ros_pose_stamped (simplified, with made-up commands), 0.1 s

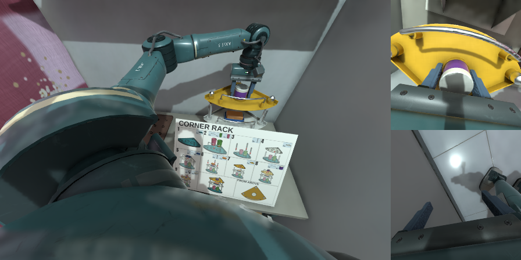R 32 -377 443, 1 -3 -100, -53 85 -3, 110. L 537 335 1089, 0 0 -100, -68 74 0, 58. Base. Head 52 46. Camera 80 63 1389, 43 55 -72, 78 -62 0
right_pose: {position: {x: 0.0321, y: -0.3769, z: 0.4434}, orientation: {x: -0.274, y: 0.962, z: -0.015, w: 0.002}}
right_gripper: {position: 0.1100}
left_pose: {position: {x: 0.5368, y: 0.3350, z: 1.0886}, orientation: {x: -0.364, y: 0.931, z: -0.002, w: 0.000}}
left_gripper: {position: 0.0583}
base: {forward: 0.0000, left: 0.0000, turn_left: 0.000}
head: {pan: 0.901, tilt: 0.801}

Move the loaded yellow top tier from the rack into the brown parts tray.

right_pose: {position: {x: 0.0321, y: -0.3768, z: 0.4433}, orientation: {x: -0.274, y: 0.962, z: -0.015, w: 0.002}}
left_pose: {position: {x: 0.5366, y: 0.3349, z: 1.0911}, orientation: {x: -0.364, y: 0.931, z: -0.003, w: 0.001}}
left_gripper: {position: 0.0484}
base: {forward: 0.0001, left: 0.0000, turn_left: 0.000}
